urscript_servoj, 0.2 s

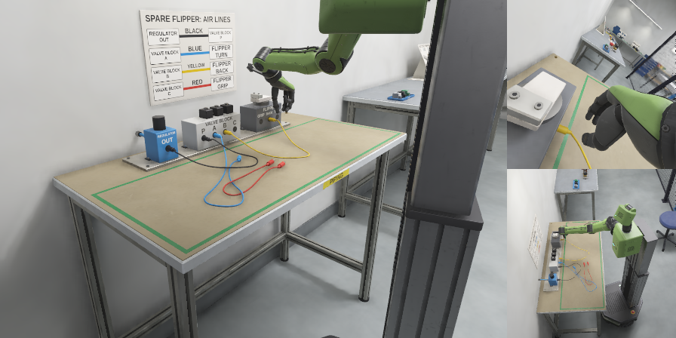R joints 21 40 63 -94 98, 426 -592 948, 1 -1 -100, -44 -90 1, 24, tips 15 27 124, 24 66 125, 6 66 125, -10 40 66. Torso joints 857. Base. Camera -42 713 1245, 38 -85 -37, -91 -41 -1
servoj([0.3669, 0.7017, 1.0946, -1.6475, 1.7061])
rq_move(191)
set_thumb([0.015, 0.027, 0.124])
set_index([0.024, 0.066, 0.125])
set_middle([0.006, 0.066, 0.125])
set_ring([-0.010, 0.040, 0.066])
set_torso([0.857])
set_base([0.000, 0.000, 0.0000])

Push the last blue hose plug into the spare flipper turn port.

servoj([0.3347, 0.7087, 1.1367, -1.7323, 1.6969])
rq_move(192)
set_thumb([0.015, 0.028, 0.124])
set_middle([0.006, 0.065, 0.125])
set_base([0.000, 0.000, -0.0002])
